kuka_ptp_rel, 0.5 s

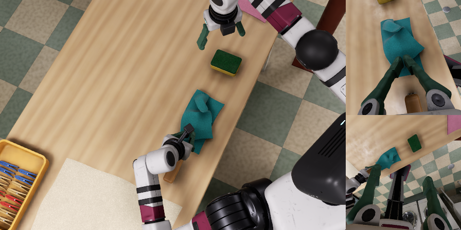R joints 111 -1 4 -156 107 -154, 524 59 1212, 0 0 -100, 0 -100 0, 100. L joints -6 38 108 -114 67 -40, 379 213 914, 42 -51 -75, -73 -68 5, 2. Torso joints 822. Camera 5 299 2216, 33 -4 -94, -32 -94 -7

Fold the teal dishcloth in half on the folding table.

R: PTP_REL {A1 0.49, A2 0.02, A3 -1.04, A4 0.08, A5 -0.53, A6 -0.25}
L: PTP_REL {A1 -1.86, A2 -3.60, A3 5.74, A4 -8.55, A5 -0.82, A6 8.08}
L: GRIP(20.0)
